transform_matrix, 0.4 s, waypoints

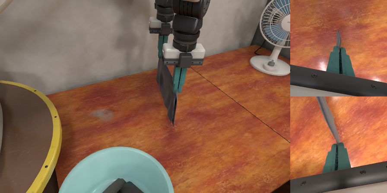R 650 -24 173, 0 0 -100, 91 -41 0, 2. L 725 198 174, 0 0 -100, 91 -41 0, 2. Camera 311 -428 547, 38 68 -62, 89 -46 3
right matrix: 0.411 0.912 0.004 0.650 0.912 -0.411 0.002 -0.024 0.004 0.003 -1.000 0.173; gripper: 0.002
left matrix: 0.407 0.913 -0.003 0.725 0.913 -0.407 0.000 0.198 -0.001 -0.003 -1.000 0.174; gripper: 0.002

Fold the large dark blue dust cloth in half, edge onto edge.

right matrix: 0.552 0.834 -0.005 0.630 0.834 -0.552 0.002 -0.074 -0.001 -0.005 -1.000 0.173; gripper: 0.003
left matrix: 0.552 0.834 -0.002 0.756 0.834 -0.552 0.003 0.124 0.001 -0.004 -1.000 0.174; gripper: 0.000
